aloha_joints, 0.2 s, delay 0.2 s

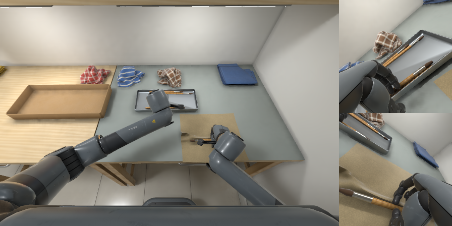R joints -14 39 -38 128 -13 -74 66, 409 -203 9, 0 0 -100, 96 -28 0, 0, tips 17 34 107, 25 56 109, 6 44 68, -13 41 60. L joints 31 25 -56 96 6 -75 65, 573 26 31, 0 0 -100, -100 0 0, 29, tips 16 -24 123, 26 -70 124, 6 -70 124, -13 -40 67. Torso joints 665. Base. Head 0 54. Camera 123 0 629, 58 0 -81, 0 -100 0
[0.533, 0.433, -0.969, 1.683, 0.103, -1.302, 1.137, 0.30, 0.016, -0.024, 0.123, 0.026, -0.070, 0.124, 0.006, -0.070, 0.124, -0.013, -0.040, 0.067, -0.246, 0.683, -0.658, 2.225, -0.225, -1.287, 1.158, 0.00, 0.017, 0.034, 0.107, 0.025, 0.056, 0.109, 0.006, 0.044, 0.068, -0.013, 0.041, 0.060, 0.665, 0.000, 0.000, 0.000, 0.000, 0.949]

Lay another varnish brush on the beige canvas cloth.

[0.543, 0.437, -0.989, 1.658, 0.107, -1.278, 1.154, 0.35, 0.017, -0.022, 0.123, 0.026, -0.072, 0.124, 0.006, -0.072, 0.124, -0.013, -0.040, 0.066, -0.243, 0.682, -0.658, 2.221, -0.221, -1.285, 1.156, 0.09, 0.017, 0.028, 0.108, 0.026, 0.063, 0.109, 0.006, 0.044, 0.075, -0.013, 0.040, 0.067, 0.665, 0.000, 0.000, 0.000, 0.000, 0.950]
